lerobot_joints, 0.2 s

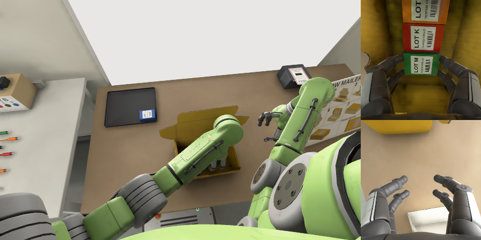R joints 42 -29 88 44 63 -142 15, 370 -413 849, 0 17 -99, 100 1 0, 53, tips 18 -34 147, 18 35 146, -18 35 146, -18 -35 147. L joints -58 -6 61 41 41 -121 -77, 316 -176 777, 0 4 -100, 100 5 0, 70, tips 19 44 146, 18 -42 147, -18 -42 147, -18 44 147. Torso joints 678. Base. Camera 98 -11 1508, 49 -6 -87, -13 -99 0
{"right_j1.pos": 41.6, "right_j2.pos": -29.0, "right_j3.pos": 88.1, "right_j4.pos": 44.3, "right_j5.pos": 63.0, "right_j6.pos": -141.7, "right_j7.pos": 15.4, "right_grip.pos": 42, "right_thumb_x.pos": 18.1, "right_thumb_y.pos": -34.4, "right_thumb_z.pos": 146.8, "right_index_x.pos": 18.4, "right_index_y.pos": 34.7, "right_index_z.pos": 146.3, "right_middle_x.pos": -18.4, "right_middle_y.pos": 34.6, "right_middle_z.pos": 146.5, "right_ring_x.pos": -18.4, "right_ring_y.pos": -34.7, "right_ring_z.pos": 146.7, "left_j1.pos": -58.4, "left_j2.pos": -6.1, "left_j3.pos": 61.1, "left_j4.pos": 41.4, "left_j5.pos": 40.6, "left_j6.pos": -121.4, "left_j7.pos": -77.3, "left_grip.pos": 56, "left_thumb_x.pos": 18.6, "left_thumb_y.pos": 44.4, "left_thumb_z.pos": 146.5, "left_index_x.pos": 18.4, "left_index_y.pos": -41.8, "left_index_z.pos": 146.6, "left_middle_x.pos": -18.4, "left_middle_y.pos": -42.1, "left_middle_z.pos": 146.7, "left_ring_x.pos": -18.4, "left_ring_y.pos": 43.7, "left_ring_z.pos": 146.7, "t1.pos": 678.5, "forward.pos": 0.0, "left.pos": 0.0, "turn_left.pos": 0.0}

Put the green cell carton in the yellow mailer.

{"right_j1.pos": 41.6, "right_j2.pos": -29.0, "right_j3.pos": 88.1, "right_j4.pos": 44.3, "right_j5.pos": 63.0, "right_j6.pos": -141.7, "right_j7.pos": 15.4, "right_grip.pos": 42, "right_thumb_x.pos": 18.1, "right_thumb_y.pos": -34.9, "right_thumb_z.pos": 146.7, "right_index_x.pos": 18.4, "right_index_y.pos": 35.1, "right_index_z.pos": 146.3, "right_middle_x.pos": -18.4, "right_middle_y.pos": 34.6, "right_middle_z.pos": 146.4, "right_ring_x.pos": -18.4, "right_ring_y.pos": -35.1, "right_ring_z.pos": 146.7, "left_j1.pos": -58.3, "left_j2.pos": -6.7, "left_j3.pos": 61.1, "left_j4.pos": 41.8, "left_j5.pos": 40.4, "left_j6.pos": -121.1, "left_j7.pos": -77.7, "left_grip.pos": 44, "left_thumb_x.pos": 18.6, "left_thumb_y.pos": 36.2, "left_thumb_z.pos": 145.7, "left_index_x.pos": 18.4, "left_index_y.pos": -29.7, "left_index_z.pos": 145.6, "left_middle_x.pos": -18.4, "left_middle_y.pos": -28.1, "left_middle_z.pos": 145.7, "left_ring_x.pos": -18.4, "left_ring_y.pos": 28.7, "left_ring_z.pos": 145.7, "t1.pos": 678.5, "forward.pos": -0.2, "left.pos": -0.1, "turn_left.pos": 0.0}
